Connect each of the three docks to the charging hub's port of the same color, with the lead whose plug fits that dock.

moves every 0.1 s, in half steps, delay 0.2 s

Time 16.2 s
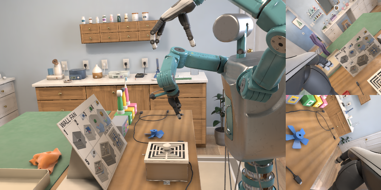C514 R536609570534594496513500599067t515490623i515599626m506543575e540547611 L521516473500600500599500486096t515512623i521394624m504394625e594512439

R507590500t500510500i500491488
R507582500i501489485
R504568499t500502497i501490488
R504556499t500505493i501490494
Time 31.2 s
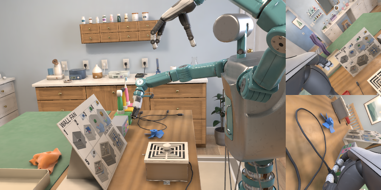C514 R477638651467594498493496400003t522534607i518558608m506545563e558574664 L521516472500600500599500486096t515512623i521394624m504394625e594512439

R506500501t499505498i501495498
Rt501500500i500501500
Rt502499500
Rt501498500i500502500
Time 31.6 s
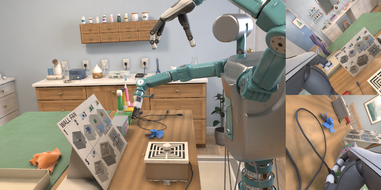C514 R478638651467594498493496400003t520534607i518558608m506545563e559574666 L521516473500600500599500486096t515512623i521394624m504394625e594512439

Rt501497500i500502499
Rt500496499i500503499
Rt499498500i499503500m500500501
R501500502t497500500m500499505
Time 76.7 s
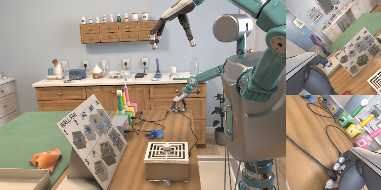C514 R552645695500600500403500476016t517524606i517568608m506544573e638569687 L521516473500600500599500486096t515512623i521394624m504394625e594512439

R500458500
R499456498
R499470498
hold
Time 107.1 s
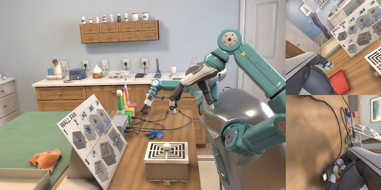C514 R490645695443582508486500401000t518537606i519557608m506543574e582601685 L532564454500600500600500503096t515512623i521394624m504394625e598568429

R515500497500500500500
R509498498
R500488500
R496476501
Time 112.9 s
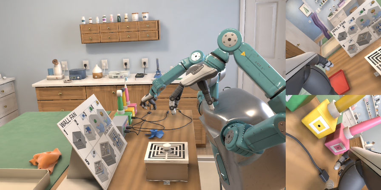C514 R502639696516594530412500548019t517523607i517571608m506543574e579557665 L532564454500600500600500503096t515512623i521394624m504394625e598568428

R498512497e502518518
R499512498e504520517
R499514498
R497512499
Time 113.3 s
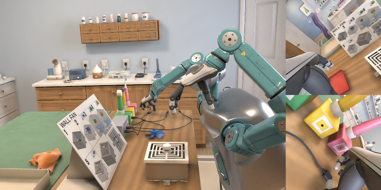C514 R502642695516594530412500548019t517523607i517571608m506543574e579561668 L532564454499600500600501503096t515512623i521394624m504394625e598568428

R500512500
R500510500
R500510500
R497506499
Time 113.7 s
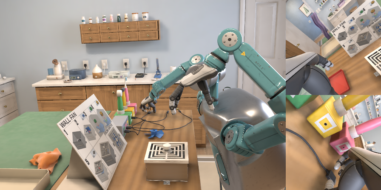C514 R502644695516594530412500548019t517523607i517571608m506543574e579562669 L532564454500600500600500503096t515512623i521394624m504394625e598568428

R499506498
R500504500
R500504500
R500504500
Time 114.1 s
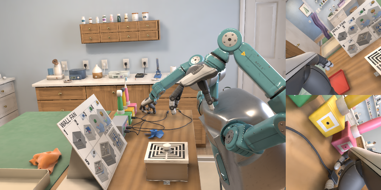C514 R501646695516594530412500548019t517523607i517571608m506543574e578563670 L532564454500600500600500503096t515512623i521394624m504394625e598568428

R500506500
R500500500
Rt499500500
hold
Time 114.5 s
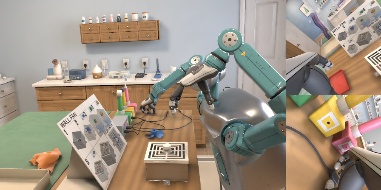C514 R501646695516594530412500548019t517523607i517571607m506543574e578563670 L532564454499600500600500503096t515512623i521394624m504394625e598568428

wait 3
R500502500
Rt501503500i500498501
Rt501505500i500495501
Ri501495500
R502504499i501495500
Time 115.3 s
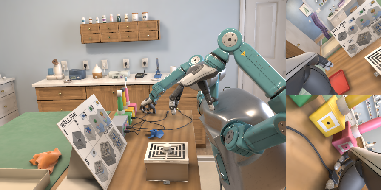C514 R501645695516594530412500548016t517526607i517569608m506543574e578563670 L532564454499600500600500503096t515512623i521394624m504394625e598568428

Rt500502500i500495500
Ri500495500
Rt500502500i500495500
Rt500503499i500495500
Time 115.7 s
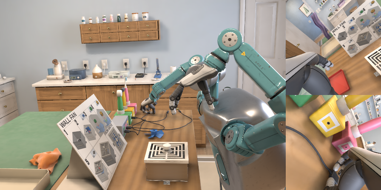C514 R501646695516594530412500548009t517529607i518563608m506543574e578563670 L532564454500600500600500503096t515512623i521394624m504394625e598568428

Rt500504500i500495501
Rt500501499i500499499
Rt501504497i501495497m500500498
Rt502509495i502492495m500500497
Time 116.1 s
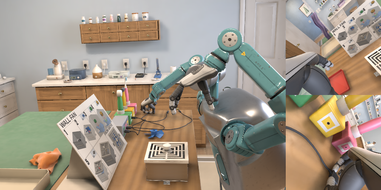C514 R501645695516594530412500548006t517531607i518560608m506543574e578563670 L532564454500600501600500503096t515512623i521394624m504394625e598568428

Rt501509496i502491496m500500497
R500496500t501510496i502489496m500500497
R500490500i501489495m500500497
R498482501t500508496i501491495m500500497
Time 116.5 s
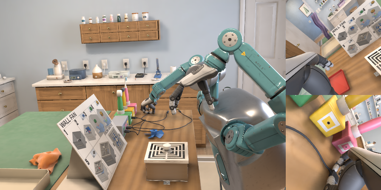C514 R501645695516594530412500548005t518532606i519560608m506543570e578563670 L532564454500600500600500503096t515512623i521394624m504394625e598568428

R500476500t500505497i501494497m500500497
R500474500t500504498i501495498m500500497
R500474500m500500497e514500500
R501476502m500500497e516508506
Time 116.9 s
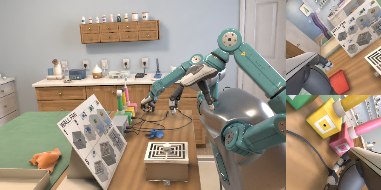C514 R501641695516594530412500548005t518532607i518560608m506543566e580561668 L532564454500600500600500503096t515512623i521394624m504394625e598568428

R500482500m500501498e514508507
R500490500e507504503
R500496500
hold
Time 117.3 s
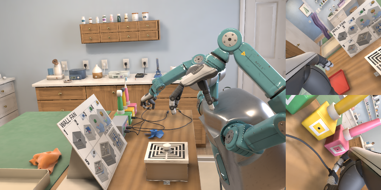C514 R501637695516594530412500548006t518532607i518560608m506544563e582562669 L532564454499600500600501503096t515512623i521394624m504394625e598568428

hold
R499476498500498500500t500505497i501494496m500501499
R500454493500494500500t500507496i502492495
R504444471500484500500e535500498
R509452446500472500500e547512505
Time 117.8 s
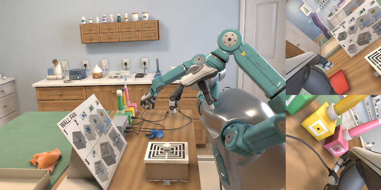C514 R501634695516594530412500547006t518532607i518560608m506545563e584561668 L532564454500600500600500503096t515512623i521394624m504394625e598568429

R512468432500460500500i501491496
R512482429499452498500t500509496i501490495
R512490429499448498500t500510495i501488494
R514494428500446500500t500512493i502486492
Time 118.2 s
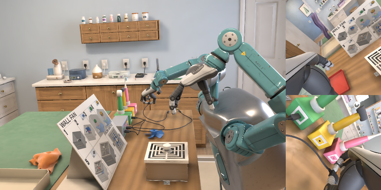C514 R503626684509594533404500526006t518532607i519560608m506545563e594563668 L532564454500600500600500503096t515512623i521394624m504394625e598568428

R512496429500446500500t501514492i503485491
R512500432500448500500t501516491i503483490
R511502434499448498500i503483489
R513502433497448499500i501483489
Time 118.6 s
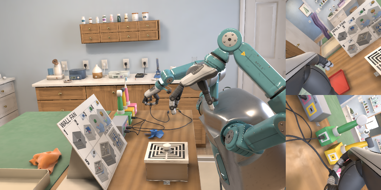C514 R505624669496594535401500488006t518532607i520560608m506545563e601569670 L532564454500600501600500503096t515512623i521394624m504394625e598568428

R513500433497448499500
R513500433500448500500
R511500434500446500500
R508500434500446500500t502515492i503484490
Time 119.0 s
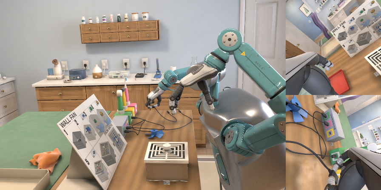C514 R507624655484594530412500453006t517532607i518560608m506545563e604577674 L532564454500600501600500503096t515512623i521394624m504394625e598568428

R508500434500448500500t502516491i504484489
R510502436500448500500t502515492i503484490
R507502435499448498500t502511494i502488493m500500499
R502504436499448498500t501508496i502491495
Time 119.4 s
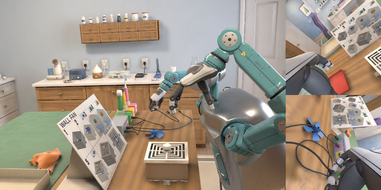C514 R508624641473594523436500423006t517532607i518560608m506545563e599586679 L532564454500600501600500503096t515512623i521394624m504394625e598568428

R497508435497448499500t500507496
R488512436498450501500
R472518441500458500500m500500501
R456526453500468500500
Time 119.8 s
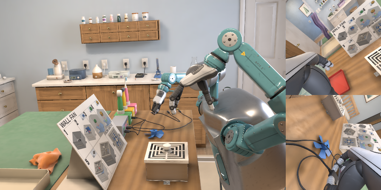C514 R508626627467594510468499405006t518532607i519560608m506545562e585595684 L532564454499600500600500503096t515512623i521394624m504394625e598568428

R434534474499480498500
R421538493500490500500
R416538504500496500500t500508496
R421534508t500510495i502489493
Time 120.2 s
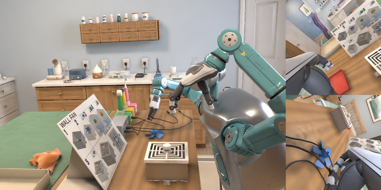C514 R498631619466594503489499401006t518532607i518560608m506545563e561615684 L532564454499600500600501503096t515512623i521394624m504394625e598568428

R431526508t500511494i502487492
R445514508t501513493i503486491
R460506505t501515492i503484490
R473500504t501514492i503485490
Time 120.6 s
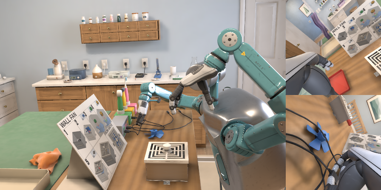C514 R482638620466594502490499401006t518532607i518560608m506545563e549624678 L532564454499600500600501503096t515512623i521394624m504394625e598568428

R487500502t500510495i502489493m500500499
Rt500507497i499492495
hold
hold
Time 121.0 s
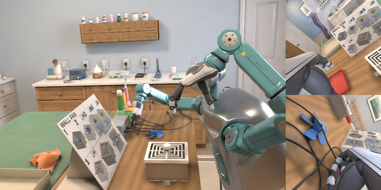C514 R477638621466594503490499401006t517532607i520560608m506545562e546625677 L532564454500600500600500503096t515512623i521394624m504394625e598568428

Rm500500501
hold
R498500501498504504500
R495498503496510508500
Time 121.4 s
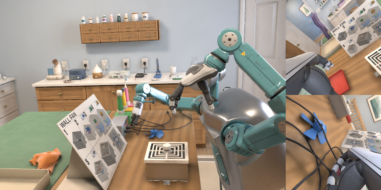C514 R477638621465594503490499401006t517532607i518560608m506545562e546625677 L532564454500600500600500503096t515512623i521394624m504394625e598568428

R495498503494510506500
R494500502
R493500500
R493500500
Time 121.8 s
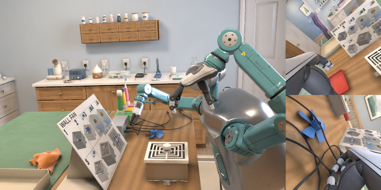C514 R477638622462593502484496401006t517532607i518560608m506545563e549625678 L532564454500600500600500503096t515512623i521394624m504394625e598568428

R496500501
R494500502
R492500503t501507496i502491495
R491500501t501509495i502489494
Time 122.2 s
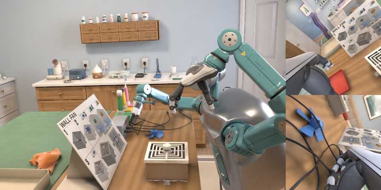C514 R475638621462593502484496401006t518532607i518560608m506545563e548625677 L532564454499600500600500503096t515512623i521394624m504394625e598568428

R492500503t500511494i502487492
Rt500513493i502486491
Rt500515493i503485491
Rt500517491i504483489
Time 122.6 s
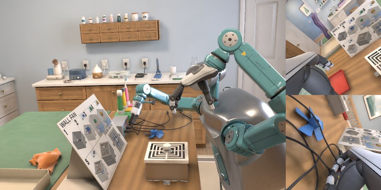C514 R475637621462593502485496401006t519532607i519560607m506545563e547625677 L532564454499600500600501503096t515512623i521394624m504394625e598568428

hold
R497502502i504483490
R501502502
R507502500
R510500500t499516492i503484490
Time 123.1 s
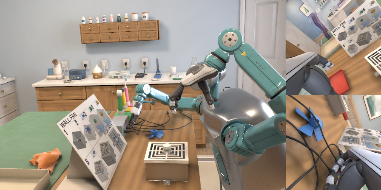C514 R475637621462593502485496401006t520532607i518560608m506545563e548625677 L532564454499600500600501503096t515512623i521394624m504394625e598568428

R509498499t499512494i503487492m500500499
R504500499t498507496i501491495
hold
hold
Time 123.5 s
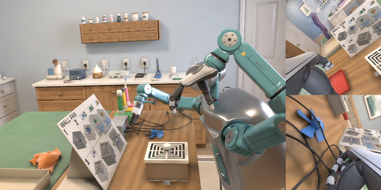C514 R476638621462593502484496401006t518532607i521560608m506545562e549625678 L532564454500600500600500503096t515512623i521394624m504394625e598568428

Ri502491495m500500501
hold
R499502498503494501500
R498502497506488501500
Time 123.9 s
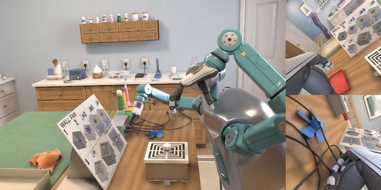C514 R477638621462593502484496401006t517532607i518560608m506545562e549625678 L532564454500600500600500503096t515512623i521394624m504394625e598568428

R496502498506490501500
R493502500
R493502500
R493500500
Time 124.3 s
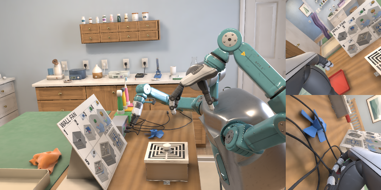C514 R476638621461592503490499400006t517532607i518560608m506545563e547626677 L532564454500600500600500503096t515512623i521394624m504394625e598568428

hold
R494498502t501508496i502489494
R494500499t501510495i502488493
Rt501512494i503486492
